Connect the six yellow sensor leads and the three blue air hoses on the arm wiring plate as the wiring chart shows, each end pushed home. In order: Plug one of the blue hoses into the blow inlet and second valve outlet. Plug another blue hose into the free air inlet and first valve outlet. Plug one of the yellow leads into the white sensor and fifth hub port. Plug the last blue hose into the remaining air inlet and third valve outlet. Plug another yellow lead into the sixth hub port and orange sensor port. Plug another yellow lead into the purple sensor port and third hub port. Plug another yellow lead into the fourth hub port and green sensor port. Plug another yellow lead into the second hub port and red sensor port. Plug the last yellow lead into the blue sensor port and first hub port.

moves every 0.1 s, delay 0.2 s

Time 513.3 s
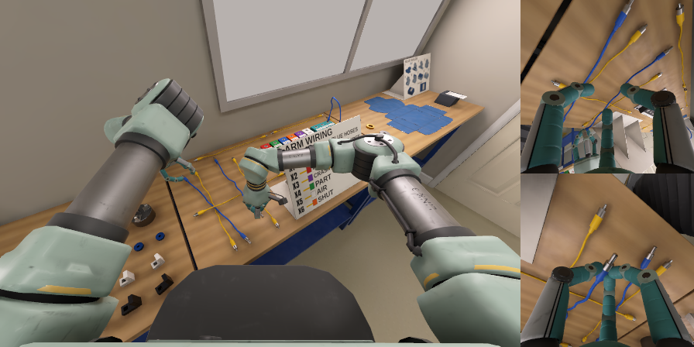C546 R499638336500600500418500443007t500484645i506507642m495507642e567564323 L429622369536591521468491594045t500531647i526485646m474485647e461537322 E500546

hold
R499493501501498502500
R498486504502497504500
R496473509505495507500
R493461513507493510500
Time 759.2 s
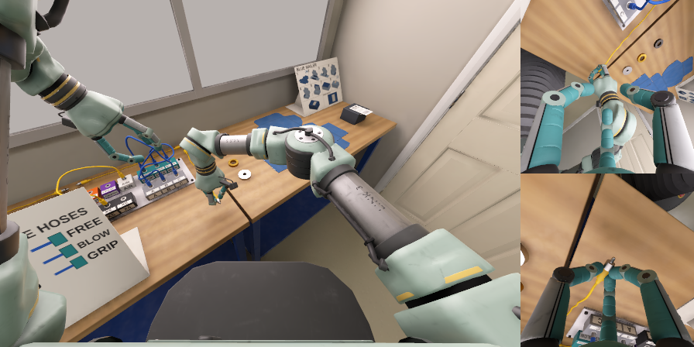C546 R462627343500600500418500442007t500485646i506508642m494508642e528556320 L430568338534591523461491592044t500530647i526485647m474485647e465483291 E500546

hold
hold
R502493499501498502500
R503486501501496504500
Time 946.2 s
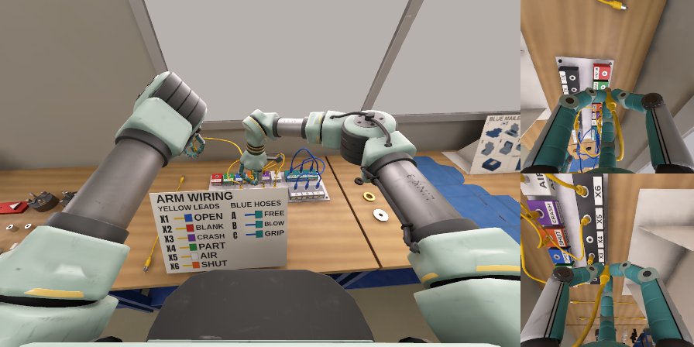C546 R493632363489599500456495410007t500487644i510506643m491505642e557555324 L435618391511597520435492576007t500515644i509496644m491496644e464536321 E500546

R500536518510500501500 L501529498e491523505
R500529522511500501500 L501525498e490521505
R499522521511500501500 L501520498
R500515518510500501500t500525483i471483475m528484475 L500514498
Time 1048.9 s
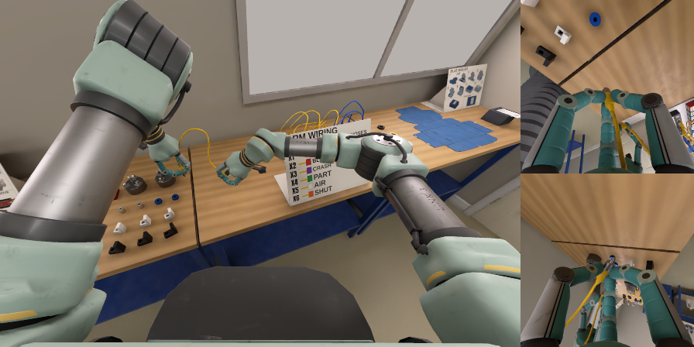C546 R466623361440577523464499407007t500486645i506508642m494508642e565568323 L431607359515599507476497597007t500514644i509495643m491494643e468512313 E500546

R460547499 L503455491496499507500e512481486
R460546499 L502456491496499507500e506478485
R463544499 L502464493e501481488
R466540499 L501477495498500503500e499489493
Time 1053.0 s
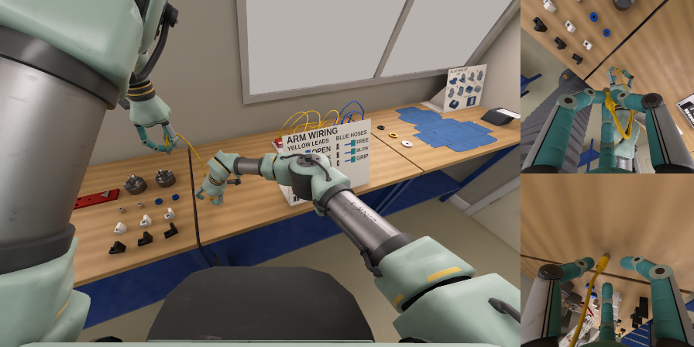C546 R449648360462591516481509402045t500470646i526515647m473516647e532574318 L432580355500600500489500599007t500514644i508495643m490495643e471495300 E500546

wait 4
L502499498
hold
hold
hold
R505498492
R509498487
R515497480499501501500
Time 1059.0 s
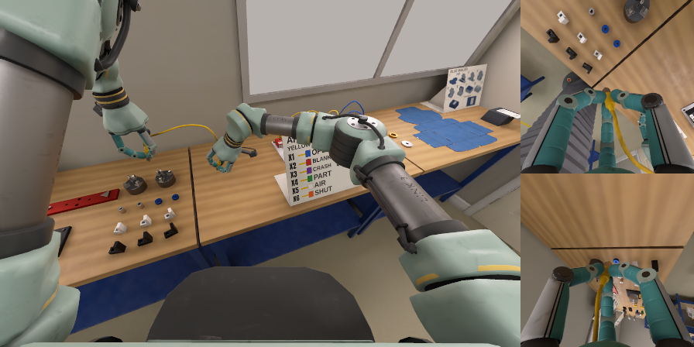C546 R463612368454587518462499408007t500487644i508505643m490506643e553554324 L418582349500600501489499599007t500514644i509495643m490495643e463493301 E500546

hold
R503496500499501499500 L503501504501498500500
R504494502499502498500 L505504511503497500500
R507489505498505496500 L509510524505494499500
R510486508498507493500 L513515536508491498500
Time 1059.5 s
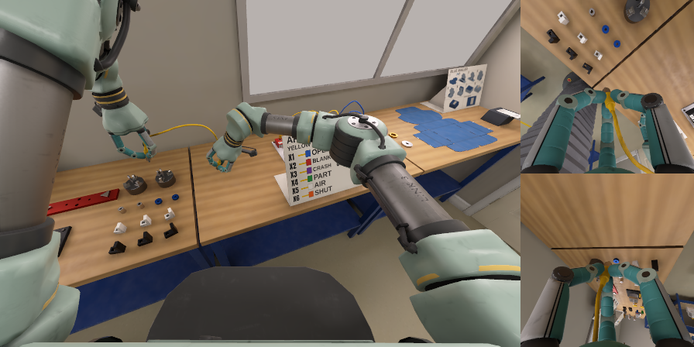C546 R463611369454587518461499408007t500487644i508505643m490506643e552553324 L419582349500600501489499599007t500514644i509495643m490495643e463494301 E500546

R513481511497509491500 L517520548510487497500
R516477514496511489500i474483477m527480475 L519524557512485496500e506541527
R518475515496512488500 L521526562513483496500
R518474515497513487500 L522528565514483495500
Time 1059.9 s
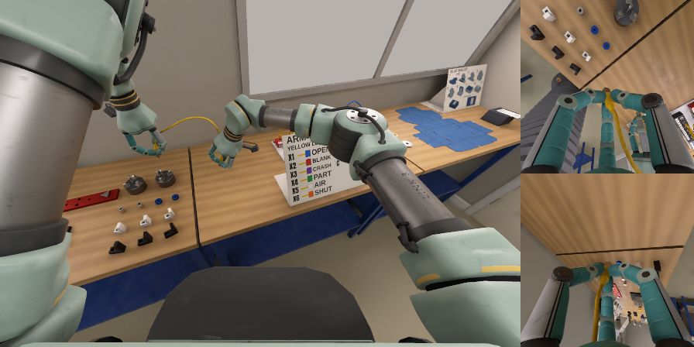C546 R466607372462590519455499411007t500487644i508505643m490506643e549547324 L422587361501600509479492597007t500514644i509495643m490495643e464501307 E500546

R518474515497513487500 L523528566514483494500
R518473514498513488500 L522528565514483493500
R517475513498512489500 L521526560513485493500
R515478511499511490500 L518523553511486494500
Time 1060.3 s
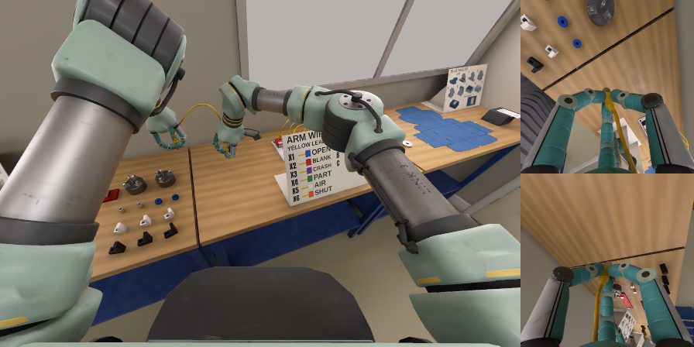C546 R472600377477595519443503418007t500487644i508505643m490506643e541539322 L429596382504597522461481590007t500514644i509495643m491495643e465515314 E500546

R512483508499509492500 L514517541509489495500
R509487505500506494500 L511512529507492496500e495534512
R506491502 L507506517e497525508
R504494499500502498500
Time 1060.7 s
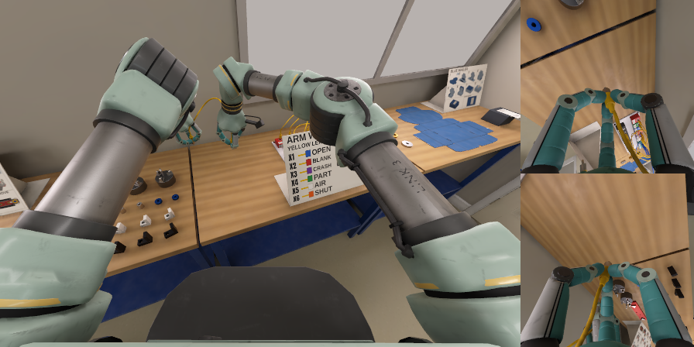C546 R477594381489597520435508425007t500487644i508505643m490506643e534535320 L434603398506594533447475581007t500514644i509495643m491495643e464527319 E500546

R503497498
hold
hold
L500498498
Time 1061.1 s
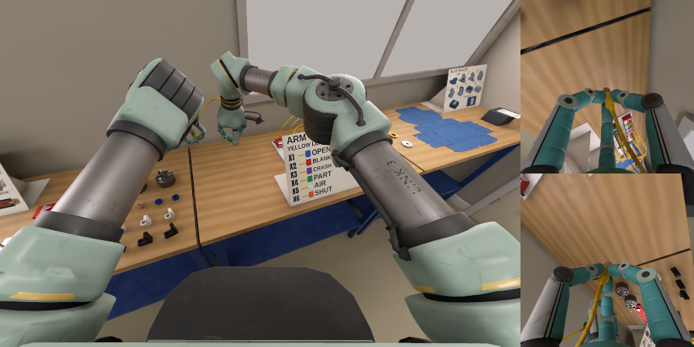C546 R478593382492598520433509426007t500487644i508505643m490506643e532535319 L435605402507593536445473579007t500514644i509495643m491495643e464530320 E500546

hold
Lt500474482m525518478
R502500498
R503500497 L500498497
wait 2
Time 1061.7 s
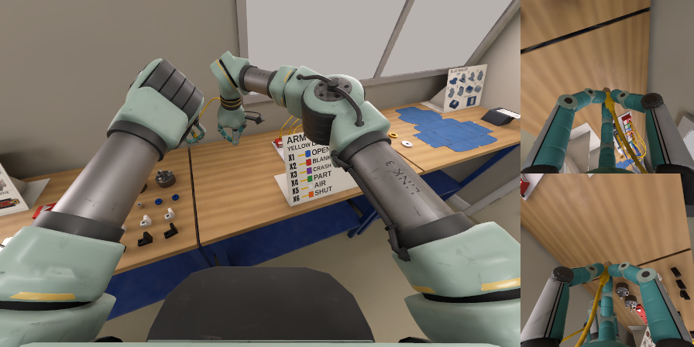C546 R478593382492598520433509426007t500487644i508505643m490506643e532535319 L435605402507593536445473579007t500514644i509495643m490495643e464530320 E500546

hold
Rt499525483i475483478
hold
hold
B501499500
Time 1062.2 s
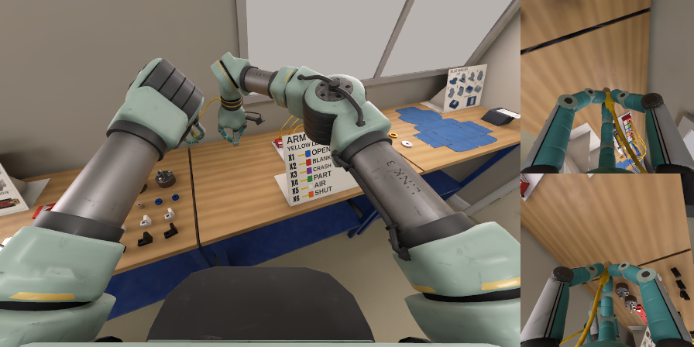C546 R478593382492598520433509426007t500487644i508505643m490506643e533535319 L435605402507593536445473579007t500514644i509495643m490495643e464530320 E500546

B503495500
R502499498 B507488501
L503498499 B511482502
B515476502
B519470501
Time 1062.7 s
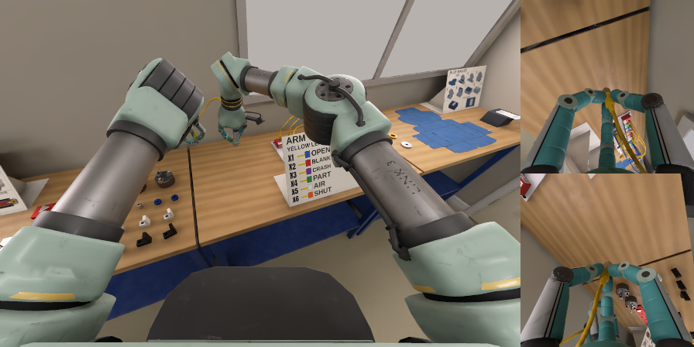C546 R479593382492598520433510426007t500487644i508505643m490506643e535535320 L436605402507593537445473579007t500514644i509495643m490495643e466530321 E500546

B523464502
B526459503
B528454503
B531450503
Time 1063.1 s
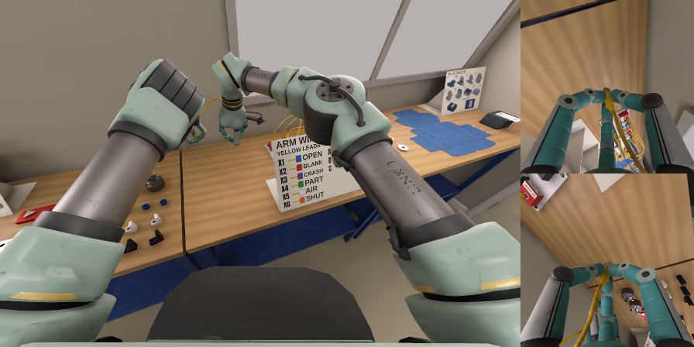C546 R479593382492598520433509426007t500487644i508505643m490506643e536535321 L436605402507593536445473579007t500514644i509495643m490495643e467530322 E500546

B533447503
B535444504
B537440504
B539438504
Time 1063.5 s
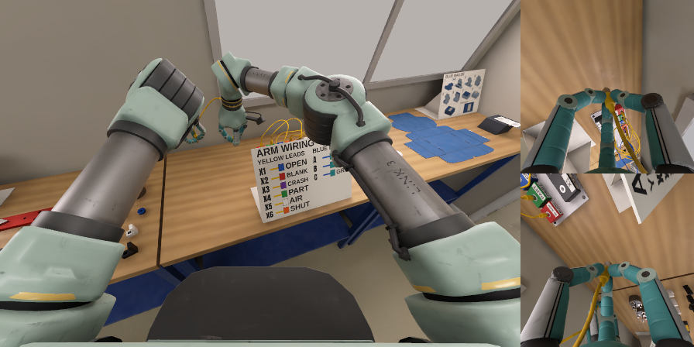C546 R478593382492598520433509426007t500487644i508505643m490506643e533535320 L435605402507593536445473579007t500514644i509495643m490495643e464530320 E500546

Rt499525482i476484479m527480474 B540437504
B540436504
B540436504
B540437504
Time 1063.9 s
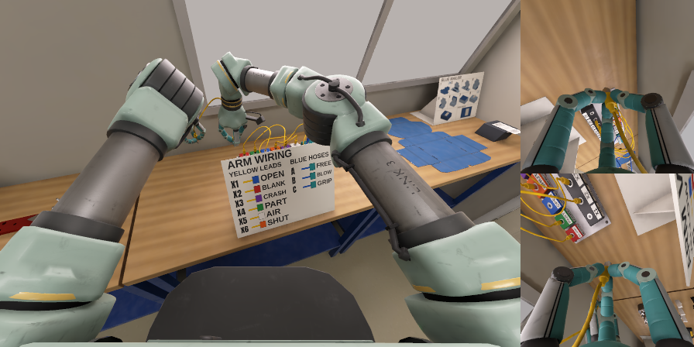C546 R478593382492598520433509426007t500487644i508505643m490506643e536535321 L435605402507593536445473579007t500514644i509495643m490495643e467530322 E500546

B539438504
B538439504
B537441504
B535444504
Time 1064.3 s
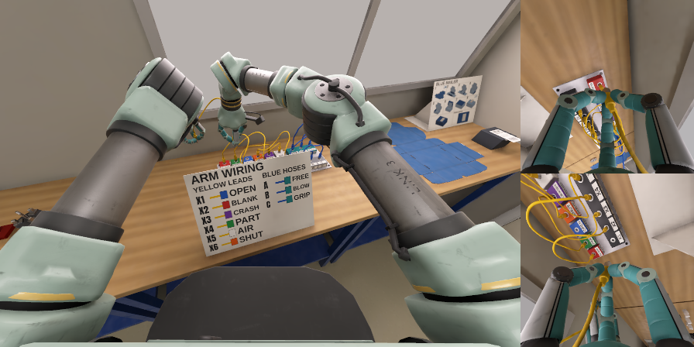C546 R478593382492598520433509426007t500487644i508505643m490505643e536535321 L435605402507593536445473579007t500514644i509495643m490495643e467530322 E500546

B533448503
B530452503
B527456503
B524461503
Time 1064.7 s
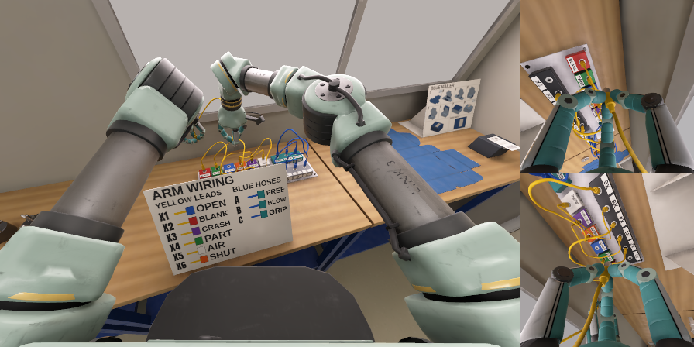C546 R478593381492598520433509426007t500487644i508505643m490505643e532535319 L435605402506593536445473579007t500514644i509495643m490495643e463529319 E500546

Li474520474m525518479 B521467502
B517473502
L498499498 B513478501
B510484501
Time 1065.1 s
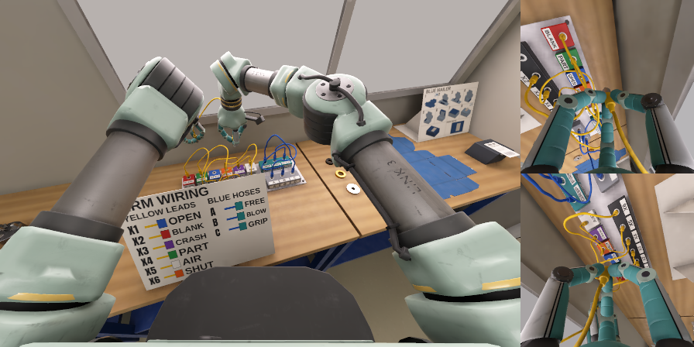C546 R478593381492598520433509426007t500487644i508505643m490505643e533535320 L434604401506593536445473579007t500514644i509495643m490495643e464529320 E500546

B506491501
hold
hold
hold
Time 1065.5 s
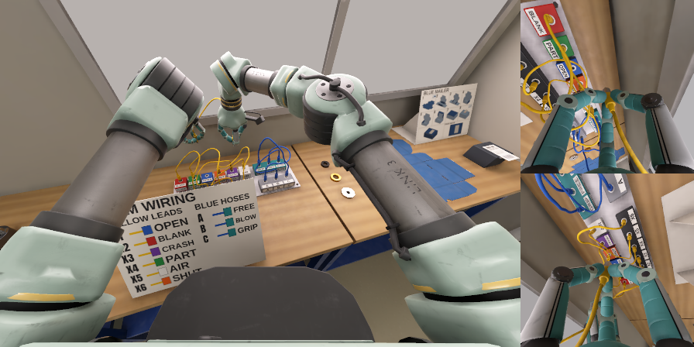C546 R477593381492598520433509426007t500487644i508505643m490505643e532535319 L434605401506593536445473579007t500514644i509495643m490495643e463529319 E500546

hold
hold
hold
hold
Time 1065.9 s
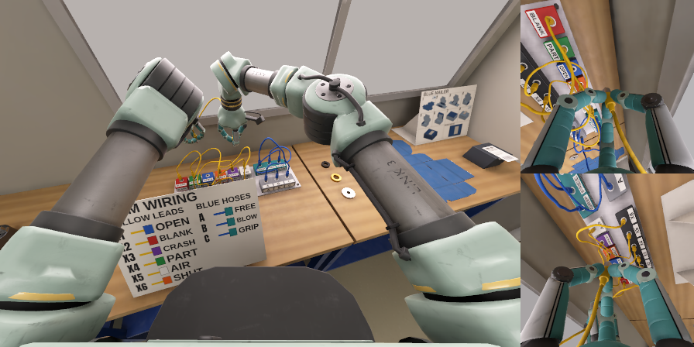C546 R478593382492598520433510426007t500487644i508505643m490505643e533535320 L435605402507593536445473579007t500514644i509495643m490495643e464530320 E500546

hold
hold
R501497497t499526482i477484480m527479474 L501503497
R502495497 L501509497
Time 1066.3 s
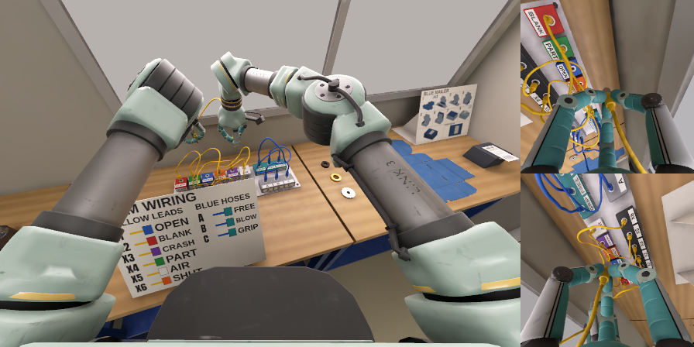C546 R478593382492598520433509426007t500487644i508505643m490505643e533535319 L435605402507593536445473579007t500514644i509495643m490495643e464530320 E500546

R503491496 L502521497
R504487496 L503531496
R504483495 L503542495
R504482495 L504548494500499500500
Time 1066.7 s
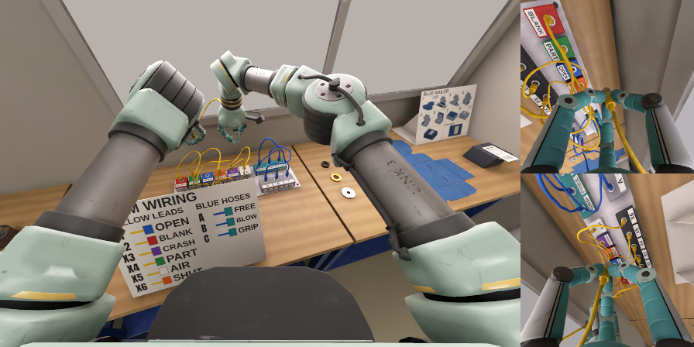C546 R478592382492598520433509426007t500487644i508505643m490505643e533534319 L435608402507593536445473579007t500514644i509495643m490495643e464533321 E500546

R504484495501499500500 L504550492499499500500
R504489495 L505548489497499499500t500475483i471516474m529517474
R503498496 L506543485494500498500
R503506496 L506537481492500498500
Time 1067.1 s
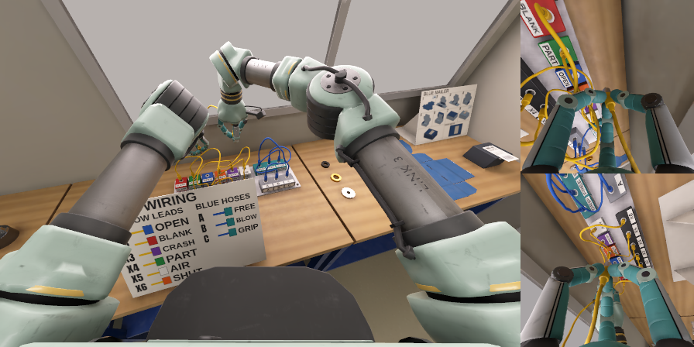C546 R479587381492598520433510426007t500487644i508505643m490505643e535531319 L436623400507593535444474579007t500514644i509495643m490495643e464541322 E500546

R502512497 L506529478490500498500
R502515497 L506523478490500498500
R501513498 L505516481492500498500
R501511497 L504510485494500498500
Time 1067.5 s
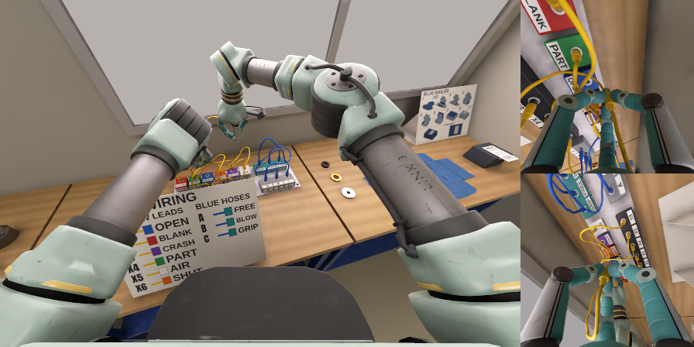C546 R479589380492598520434510426007t500487644i508505643m490505643e536532319 L438635395509596527443482581007t500514644i508495643m491494643e464548323 E500546

L503505490
L502502494498500499500
hold
R502499498
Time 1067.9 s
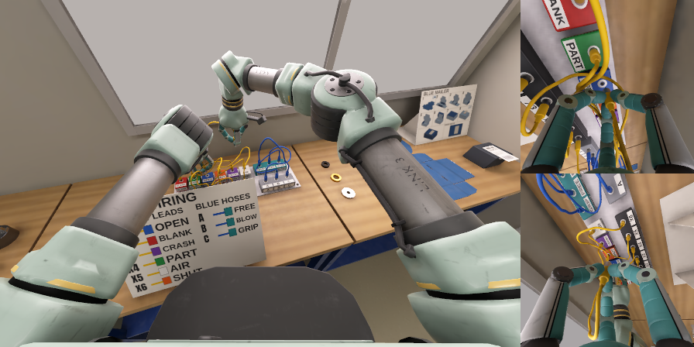C546 R479593380492598520434510426007t500487644i508505643m490505643e536533320 L439639391510597521443488582007t500514644i508495643m491494643e464549323 E500546

hold
hold
hold
hold
Rt499526482i477485481m527479473 L501498498
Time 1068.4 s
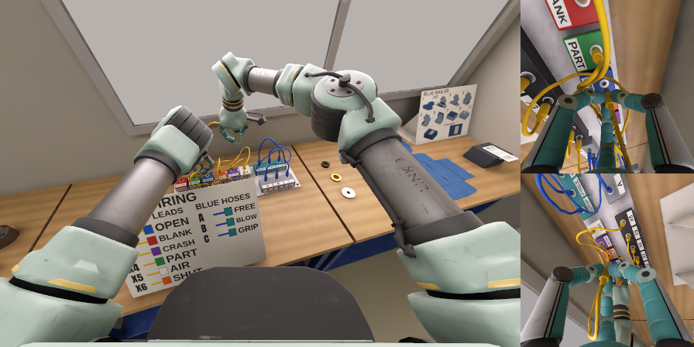C546 R479593380492598520434510426007t500487644i508505643m490505643e536533320 L439640391511597521443489582007t500514644i508495643m491494643e463550323 E500546

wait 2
L502500498500500501500
L502503499499500502500
L502505499
Rt500525484i471484475m529483475 L502507499499499502500
L502508499499499502500
L501508498
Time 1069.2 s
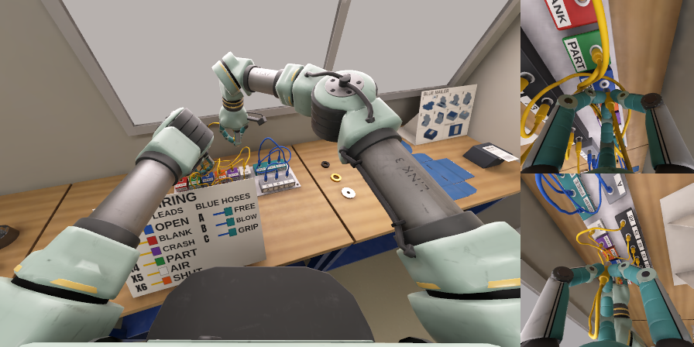C546 R479593380492598520434510426007t500487644i508505643m490505643e536533320 L439641391509598520444489582007t500514644i508495643m491494643e464551323 E500546

L501507498
L501505498
L501504498
hold
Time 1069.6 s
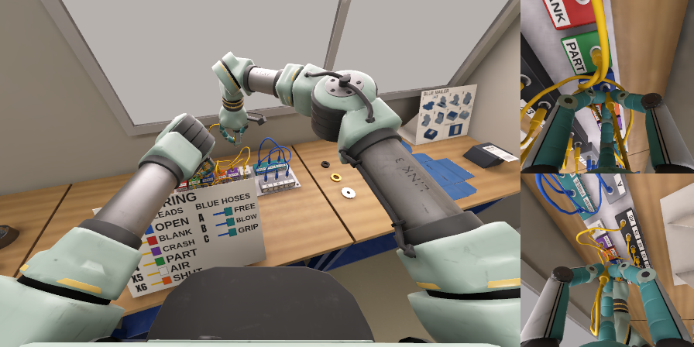C546 R479593380492598520434510426007t500487644i508505643m490506643e536534320 L439643391507598519443489581007t500514644i508495643m491494643e464554323 E500546

hold
hold
L501504498
L501507498
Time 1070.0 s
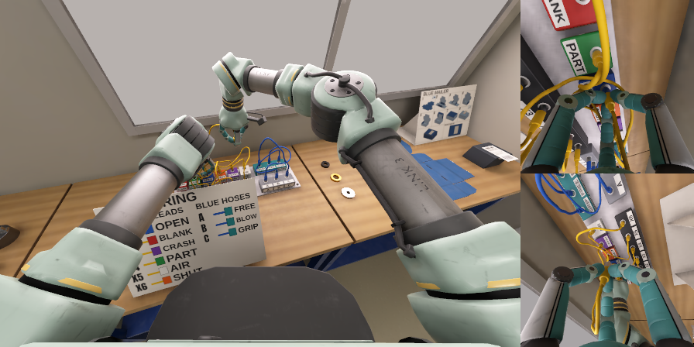C546 R479593381492598520434510426007t500487644i508505643m490506643e536534320 L439644392507598519443489581007t500514644i508495642m491494643e463554323 E500546

L501511498
L501514498
hold
hold
L501505498
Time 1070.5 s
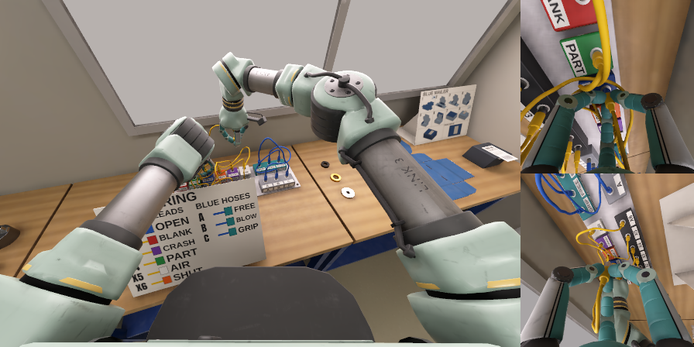C546 R479593381492598521434510426007t500487644i508505643m490506643e536534321 L439645392507598519443488581007t500514644i508495642m491494643e462556324 E500546

L502502498
L502499498
L502496498
hold
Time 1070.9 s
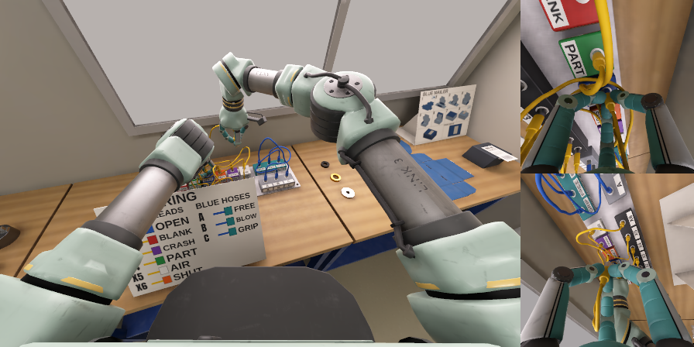C546 R479593381492598520434510426007t500487644i508505643m490506643e536534321 L439646392507598519443488581007t500513644i508495642m491494642e463556324 E500546

hold
hold
hold
hold
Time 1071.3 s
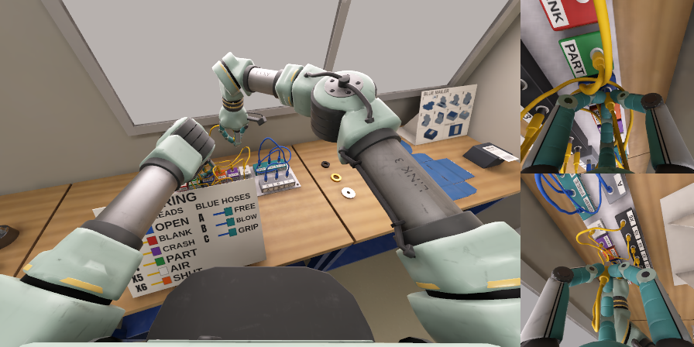C546 R479593380492598520434510426007t500487644i508505643m490506643e537534320 L439645391507598519443489581007t500514644i508495643m491494643e464555323 E500546

Lt500478486i474515478m526516479
Lt500491495i489507492m511507492
Lt500507502i507496502m493497502
L501497498t500513503i515492504m486493504
Lt500514503i516491504m484492504
Lt500509502i515491503m489494503
Li510493502m496498501
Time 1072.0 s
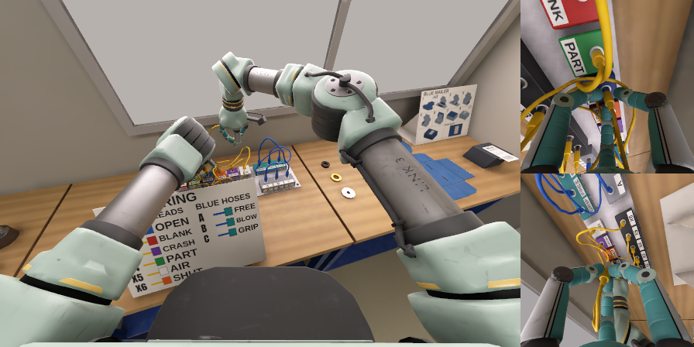C546 R479593380492598520434510426007t500487644i508505643m490506643e536533320 L439645391508598519443489581030t500525646i519489646m480489646e464555323 E500546

Lt500502500i507495501
hold
hold
Lt500501500i501499500
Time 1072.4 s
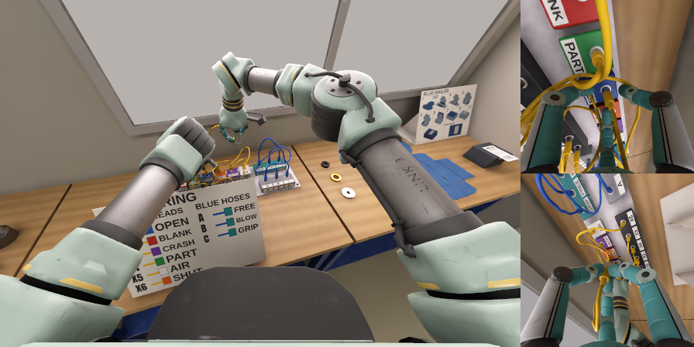C546 R479593380492598520434510426007t500487644i508505643m490506643e536533320 L439645391508598519443489581042t500528647i527484647m476487647e463555323 E500546

hold
Li499500500
Li499500500
L500496498t500500501i498501500
L500493498
L501487498i499501500e496494501
L501480498i499500500
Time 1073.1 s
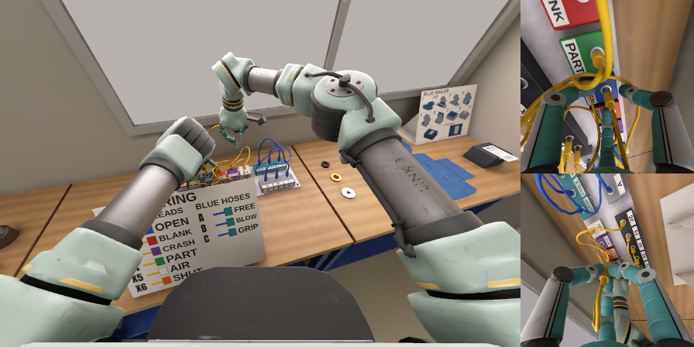C546 R479593380492598520434510426007t500487644i508505643m490506643e536533320 L439644391508598519443489581039t500527647i524486647m476487647e464555323 E500546

L501473498
L501468498t500500499
L501466498i500501500
L501467498
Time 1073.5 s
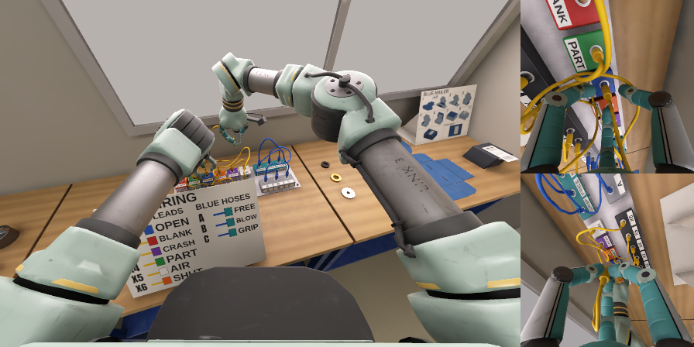C546 R479593380492598520434510426007t500487644i508505643m490506643e536534320 L439637391507598519443489581039t500527647i523486647m476487647e464549323 E500546

L501472498
L501478498
L501485498
hold
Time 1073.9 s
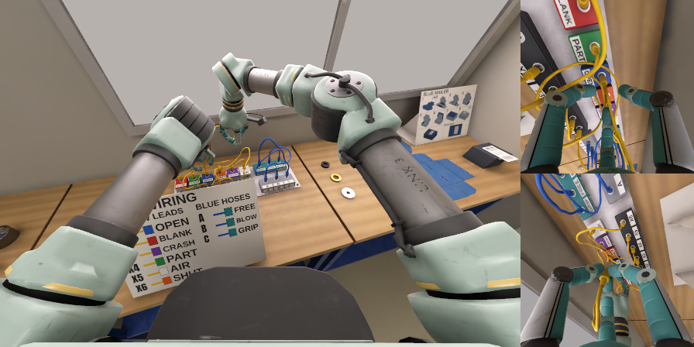C546 R479593380492598520434510426007t500487644i508505643m490506643e536534320 L439630391508598519443489581038t500527646i523486647m476487647e466544322 E500546

hold
hold
hold
L500492498
L500484498
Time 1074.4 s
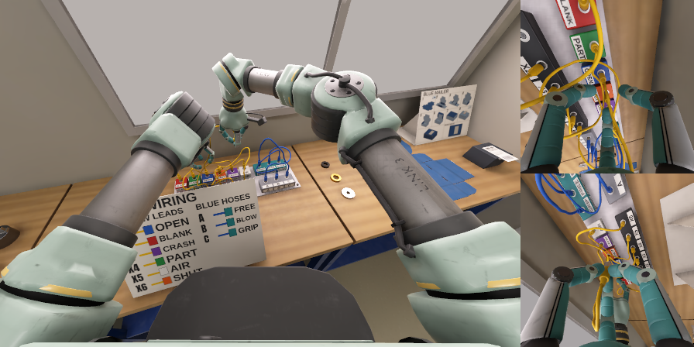C546 R479593380492598520434510426007t500487644i508505643m490506643e536534320 L439628391508598519443489581038t500527646i523486647m476487647e466543322 E500546

L501471498
L501458498
L501445498
R502499497 L500437498
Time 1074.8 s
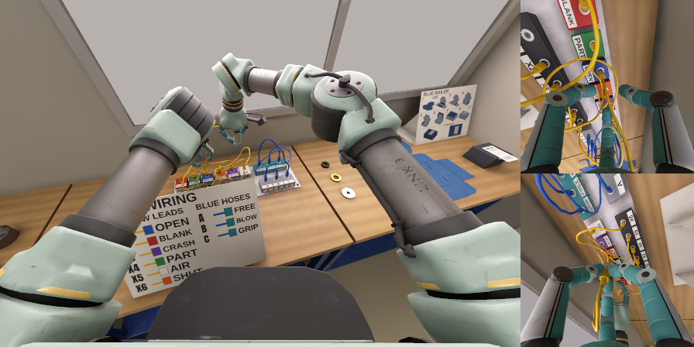C546 R479593380492598520434510426007t500487644i508505643m490506643e537534320 L439620391508598519443489581038t500527646i523486647m476487647e467538321 E500546

R504501495 L496438496
R507504491499500500500 L489444493e487472496
R513511485497500500500 L476460489500501499500
R519517478496500500500 L463475486
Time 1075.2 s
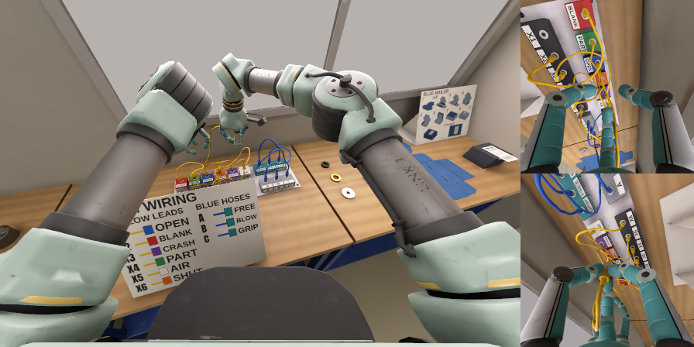C546 R480594380492598520434510426007t500487644i508505643m490506643e538534320 L438603391507598519443488581038t500527646i523487647m476487647e467528319 E500546

R525524471494501501500 L448493481501500498500
R530528466493501501500 L440505479501500498500
R531529465493500501500 L438513477501500498500e462509507
R529527467493500500500 L443514479e463511506
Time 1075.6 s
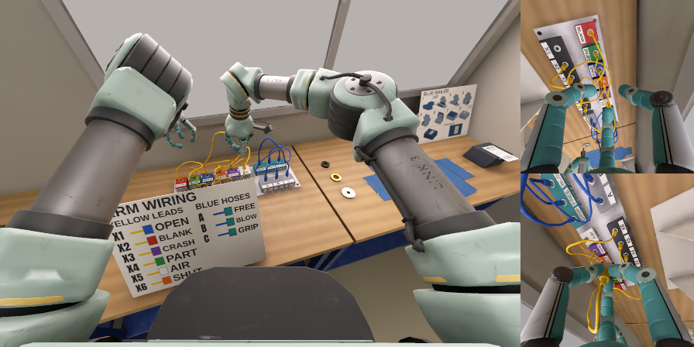C546 R486600372492598515433506426007t500487644i508505643m490506643e549535322 L424598386509598520443489582038t500527646i523487647m476487647e459522318 E500546

R523521473 L455511482501501499500e469511505
R517515480496500500500 L467508487
R510509487 L481504491
L491501495
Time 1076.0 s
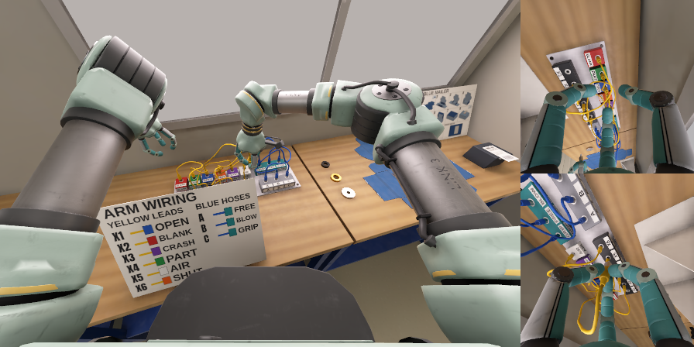C546 R494608363491599509433501426007t500487644i508505643m490506643e560538323 L408603381511597520444489582038t500527646i523487647m476487647e449523319 E500546

R503501496499500500500
hold
hold
hold
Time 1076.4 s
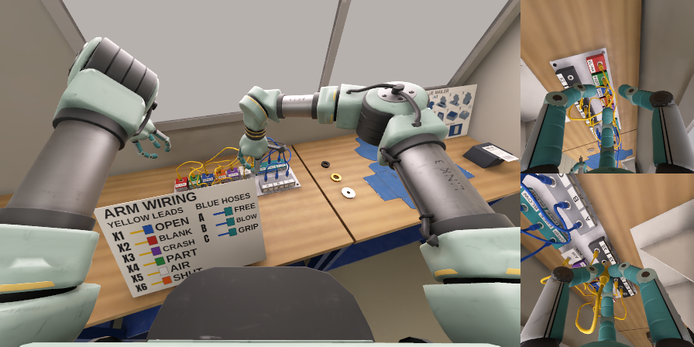C546 R495609362491599508433500426007t500487644i508505643m490506643e561538323 L406603380511597520444489582038t500527646i523487647m476487647e447524320 E500546

hold
hold
R500498499
R500497500
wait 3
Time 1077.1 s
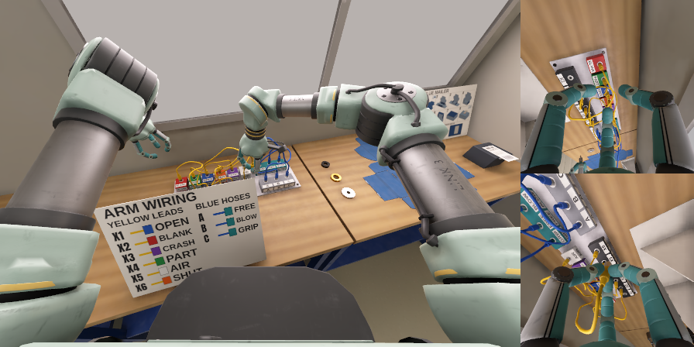C546 R495609362491599508433500426007t500487644i508505643m490506643e561538323 L406603380511597520444489582038t500527646i523487647m476487647e447524320 E500546

hold
B499503505
B497512519
B495522536
B493529547
